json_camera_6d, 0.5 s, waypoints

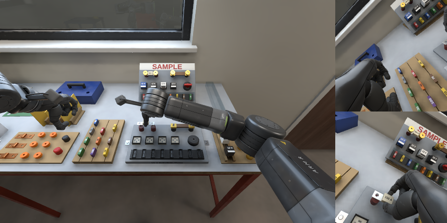R -92 42 605, -21 72 67, 0 -68 73, 8, tips 16 30 124, 16 61 125, 7 45 63, -10 43 57, -22 42 51. L -334 32 481, 0 73 68, -1 68 -73, 19, tips 17 -23 107, 17 -71 108, 6 -43 74, -10 -40 66, -21 -39 60. Base. Head 0 40. Camera 515, 0 -73 -68
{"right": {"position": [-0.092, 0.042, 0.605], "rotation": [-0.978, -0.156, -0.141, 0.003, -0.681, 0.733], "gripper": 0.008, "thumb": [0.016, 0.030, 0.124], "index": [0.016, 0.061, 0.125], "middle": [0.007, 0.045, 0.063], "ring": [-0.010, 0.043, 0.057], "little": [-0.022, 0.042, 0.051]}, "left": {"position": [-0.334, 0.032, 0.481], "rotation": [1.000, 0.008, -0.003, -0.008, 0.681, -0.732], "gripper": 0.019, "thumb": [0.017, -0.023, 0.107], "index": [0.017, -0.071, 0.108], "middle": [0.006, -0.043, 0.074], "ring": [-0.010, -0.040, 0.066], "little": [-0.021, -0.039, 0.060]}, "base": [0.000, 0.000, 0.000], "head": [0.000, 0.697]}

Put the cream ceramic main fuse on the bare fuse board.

{"right": {"position": [-0.090, 0.042, 0.605], "rotation": [-0.978, -0.153, -0.144, -0.001, -0.680, 0.733], "gripper": 0.000, "thumb": [0.017, 0.038, 0.123], "index": [0.017, 0.053, 0.123], "middle": [0.007, 0.045, 0.063], "ring": [-0.011, 0.043, 0.056], "little": [-0.022, 0.042, 0.052]}, "left": {"position": [-0.331, 0.031, 0.481], "rotation": [1.000, 0.008, -0.003, -0.008, 0.682, -0.732], "gripper": 0.019, "thumb": [0.017, -0.023, 0.107], "index": [0.017, -0.070, 0.108], "middle": [0.006, -0.043, 0.074], "ring": [-0.010, -0.040, 0.066], "little": [-0.021, -0.039, 0.060]}, "base": [0.000, 0.000, 0.000], "head": [-0.001, 0.696]}
